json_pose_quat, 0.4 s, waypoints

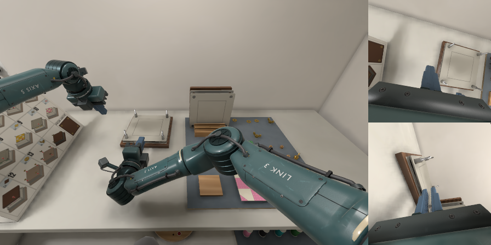R 580 53 58, 97 -23 -10, 10 -4 99, 9. L 698 188 139, 39 -17 -90, -23 -97 9, 0. Base. Head -12 38. Camera 114 -17 494, 77 -16 -61, -20 -98 0
{"right": {"position": [0.580, 0.053, 0.058], "rotation": [0.522, 0.585, 0.457, 0.419], "gripper": 0.009}, "left": {"position": [0.698, 0.188, 0.139], "rotation": [0.068, 0.970, -0.104, 0.208], "gripper": 0.000}, "base": [0.000, 0.000, 0.000], "head": [-0.201, 0.660]}

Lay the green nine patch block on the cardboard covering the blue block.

{"right": {"position": [0.563, 0.030, 0.073], "rotation": [0.453, 0.652, 0.438, 0.421], "gripper": 0.000}, "left": {"position": [0.688, 0.175, 0.138]}, "head": [-0.200, 0.659]}
